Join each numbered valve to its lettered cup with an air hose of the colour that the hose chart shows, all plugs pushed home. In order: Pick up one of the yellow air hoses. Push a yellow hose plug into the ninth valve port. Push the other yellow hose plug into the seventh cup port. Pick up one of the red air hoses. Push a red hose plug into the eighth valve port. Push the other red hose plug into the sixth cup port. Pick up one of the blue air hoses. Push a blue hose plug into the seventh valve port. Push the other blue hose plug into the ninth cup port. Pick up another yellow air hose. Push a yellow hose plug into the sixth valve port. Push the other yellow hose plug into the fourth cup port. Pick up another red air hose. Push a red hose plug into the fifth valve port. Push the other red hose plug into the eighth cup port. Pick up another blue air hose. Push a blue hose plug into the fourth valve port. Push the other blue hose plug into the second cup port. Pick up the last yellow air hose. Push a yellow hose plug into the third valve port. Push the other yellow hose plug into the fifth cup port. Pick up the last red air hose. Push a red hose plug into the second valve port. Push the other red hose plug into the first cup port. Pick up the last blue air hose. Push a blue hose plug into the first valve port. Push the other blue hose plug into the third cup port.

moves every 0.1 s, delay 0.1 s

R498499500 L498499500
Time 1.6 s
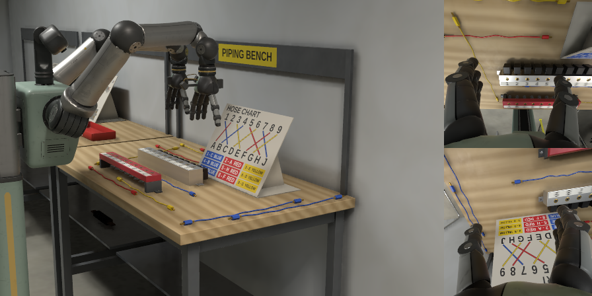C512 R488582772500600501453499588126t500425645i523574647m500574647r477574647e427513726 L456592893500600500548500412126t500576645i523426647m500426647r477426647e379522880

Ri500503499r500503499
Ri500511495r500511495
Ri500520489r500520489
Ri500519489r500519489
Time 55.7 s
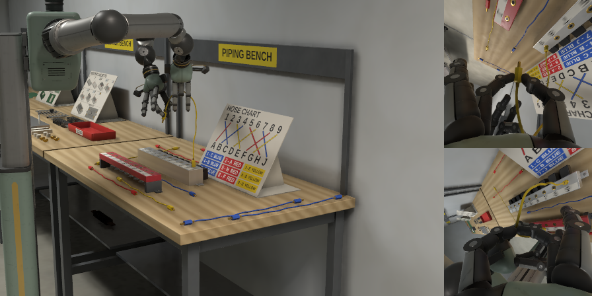C512 R463563806492574566509567426000t500489629i523579645m500505631r477579644e419505700 L449584805532586460553519583006t500513644i523412641m500489645r477412641e421508906

Rt500490501m500514501r500518487 Li500504502r500504502
Ri500511491 Li500505502r500505502
hold
Ri500502498 Li500504502r500504502
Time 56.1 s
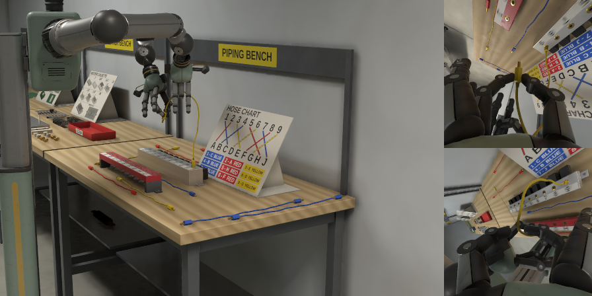C512 R463563806492574566509567426022t500479629i523601631m500519631r477602630e419505700 L449584805532586460553519583006t500513644i523419643m500489645r477419643e421508906

Rt500499500i500502498m500501500
hold
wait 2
R499498500i500503498
R499495498
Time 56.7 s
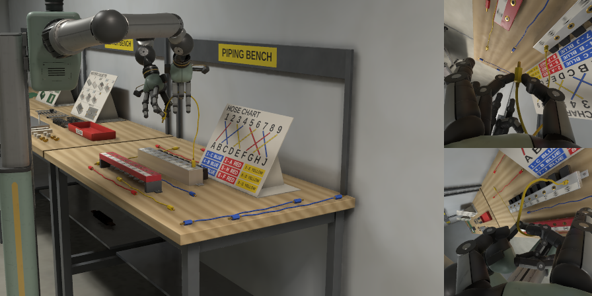C512 R463563806492574566509567426024t500478629i523598633m500520631r477602629e419505700 L449584805532586460553519583006t500513644i523421645m500489645r477421645e421508906

R499492495i500504496 L498500501
R500489491499501501500 L495503501500499499500
R502486489498503502500i500502498 L490509502500498497500
R503488492497506505500 L484518502501497495500
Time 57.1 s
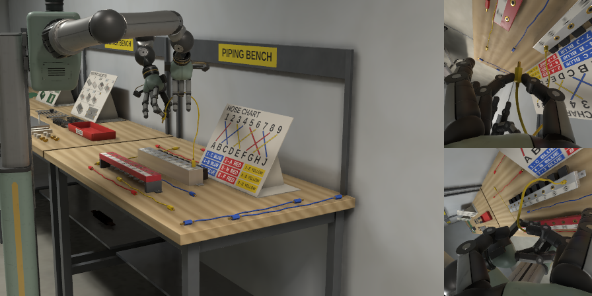C512 R463560804492575566508567426024t500478629i523602630m500520631r477602629e418505699 L448584805533586460553519583006t500513644i523421645m500489645r477421645e421508906

R504493496495508507500 L478526503501495493500
R505499502493510508500 L473533504501494492500
R505503506493512509500 L470538504502493491500e506520473
R505504507493514510500 L469539504502493490500e505522464
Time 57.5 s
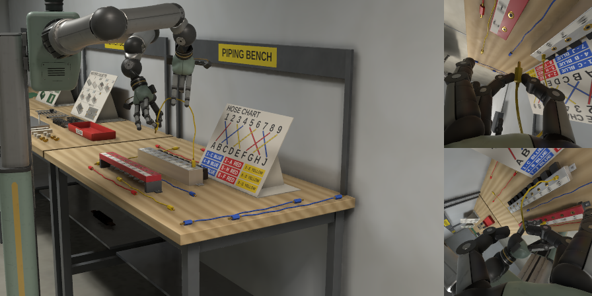C512 R465557801492578562493561421024t500478629i523603629m500520631r477603629e420502700 L440595806543583464548513587006t500513644i523421645m500489645r477421645e422515902

R505505506492514509500e514489514 L470538503502493490500
R505505507492514509500 L475535502501495493500
R505504508492515508500 L482532501501496495500
R505505508492515508500 L490528502501497497500
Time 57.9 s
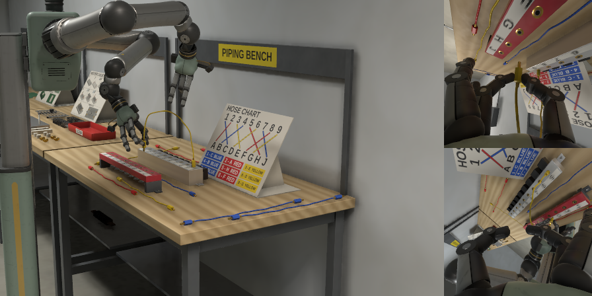C512 R468560804492584554467549419024t500478629i523603629m500520631r477603629e425498706 L428612807557577470541505591006t500513644i523421645m500489645r477421645e424526886

R506504508493515508500 L495522501500499498500e497520500
R505505507493515507500 L498515501e496517508
R505505507492515507500 L498509501e498512509
R505505507492515507500 L498504501e499505506
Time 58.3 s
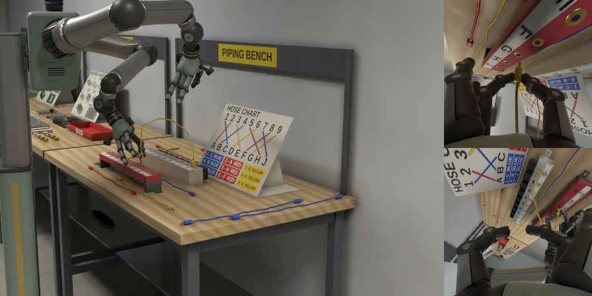C512 R472562807494589546444535425024t500478629i523603629m500520631r477603629e431495713 L426623807560575472539503592006t500513644i523421645m500489645r477421645e422536884

R505505507493515506500
R505505507493516506500
R505505507492516505500
R505505507492516505500
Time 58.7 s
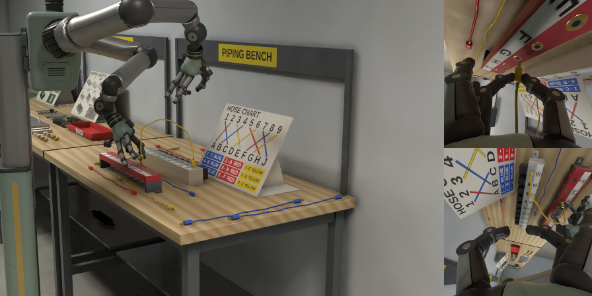C512 R474565809494593537425520437024t500478629i523603629m500520631r477603629e436493721 L426624807560575472539503592006t500513644i523421645m500489645r477421645e422538885

R505505507493516505500
R505505508493517504500
R505504507493517504500
R505504507493516503500e509494522
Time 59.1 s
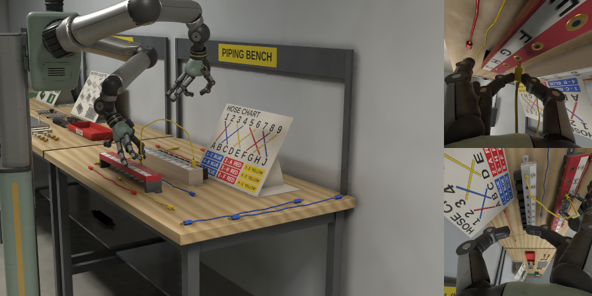C512 R478568812495596527409507460024t500478629i523603629m500520631r477603629e442491731 L426624807560575472539503592006t500513644i523421645m500489645r477421645e422537885

R505505507493516503500e507488524
R505505508493517503500e507489525
R505505507493517502500e507492525
R505505507492517502500e506491526
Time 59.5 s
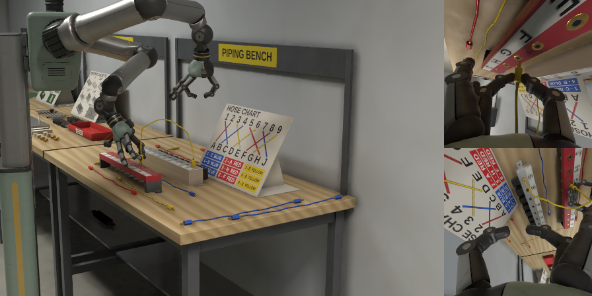C512 R481570815496598519402499480024t500478629i523603629m500520631r477603629e444488739 L426624807560575472539503592006t500513644i523421645m500489645r477421645e422537885

R505505507493517501500e505491527
R505505507493517501500
R505505506493517501500
R504504506494515500500e504496525
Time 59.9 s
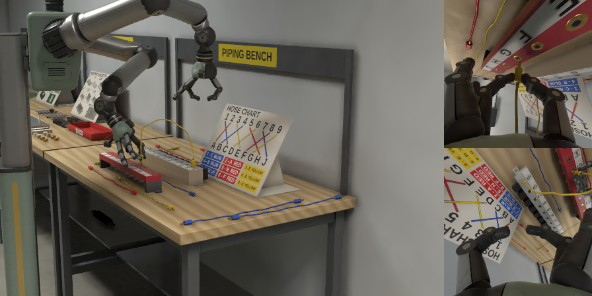C512 R483573817497600509400496507024t500478629i523603629m500520631r477603629e447485749 L426624807560575472539503592006t500513644i523421645m500489645r477421645e422538885

R503503506495513500500e501492522
R502502504496509500500
R501501503497506499500
hold
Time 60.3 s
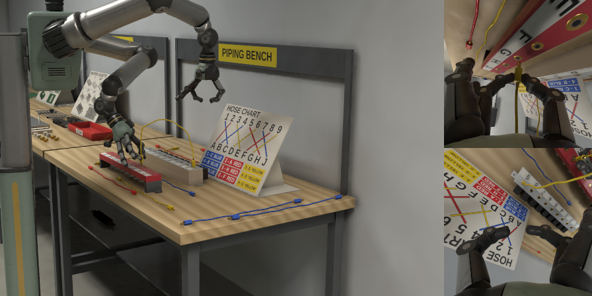C512 R486575819497600502404497526024t500478629i523603629m500520631r477603629e448483758 L426624807560575472539503592006t500513644i523421645m500489645r477421645e422537885

hold
hold
hold
hold
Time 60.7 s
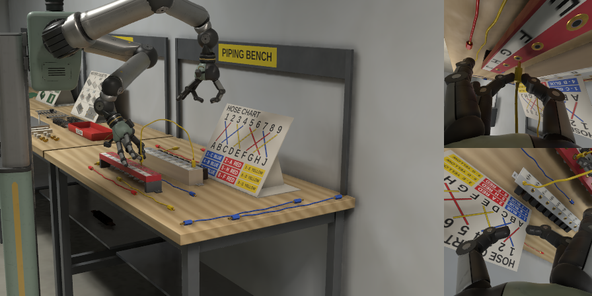C512 R486575819498600501404498529024t500478629i523603629m500520631r477603629e448483759 L426624807560575472539503592006t500513644i523421645m500489645r477421645e422537885

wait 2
L497499499
L497499498500500501500
L497501498
L498502500
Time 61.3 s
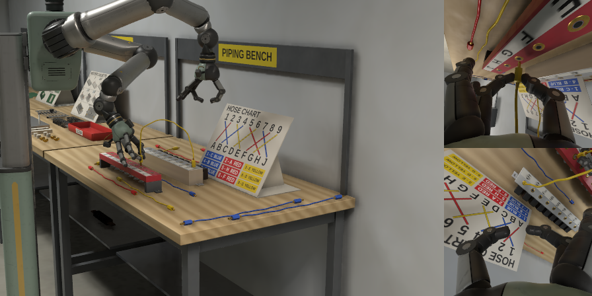C512 R486575819498600501404498529024t500478629i523603629m500520631r477603629e448483759 L425624807559575472539503592006t500513644i523421645m500489645r477421645e422538884

L498504501
L498506501
L498507501
L498506501
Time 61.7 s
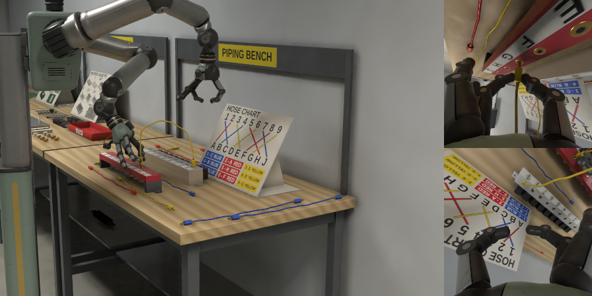C512 R486575819498600501404498529024t500478629i523603629m500520631r477603629e448483759 L425626807559576472539503592006t500513643i523421645m500489645r477421645e421538884

L497508502
L497510502e499503504
L496511502e498506505
L496513503e499505505
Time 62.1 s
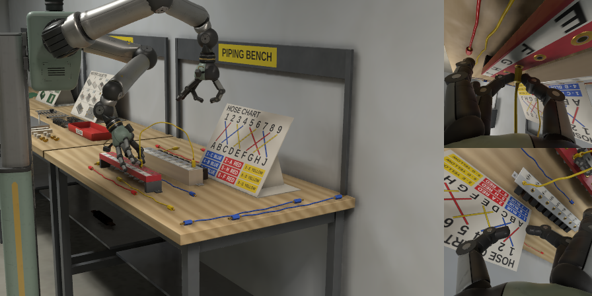C512 R486575819498600501404498529024t500478629i523603629m500520631r477603629e448483759 L425628807560575472539503592006t500513643i523421645m500489645r477421645e421539885

L497511502e500502502
L496511502
R499499500 L497507502
L498503501t500479490i500501500m500533481r500501500
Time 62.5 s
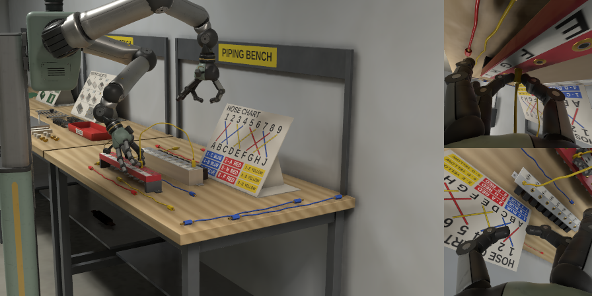C512 R486575819498600501404498529024t500478629i523603629m500520631r477603629e448483759 L425630807560574472539504592006t500512643i523421645m500489645r477421645e421541886

L498501500t500484493m500528486
L498500500t500486494m500523488
R498499501 L498500500500500500500t500488495m500519491
Lt500490496m500516493
